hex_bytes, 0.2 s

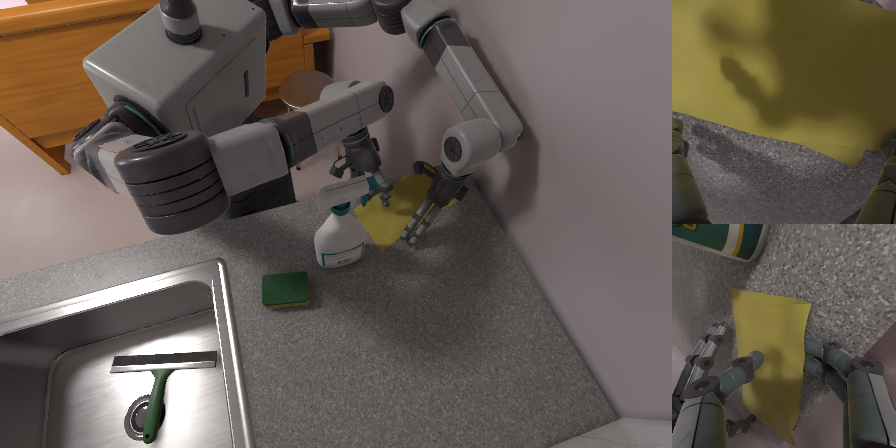R 90 662 425, 33 87 -37, -58 50 64, 44, tips 0 -30 146, 12 30 147, -12 30 147. L 225 690 393, -4 100 -4, 67 6 74, 126, tips 0 102 125, 12 -102 129, -12 -102 129. Camera 1602, -1 88 47, 100 1 0

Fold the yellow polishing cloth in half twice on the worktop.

80588477E800800800A0A800800800800800800800800800800800800800800800000800800800800800800800800800
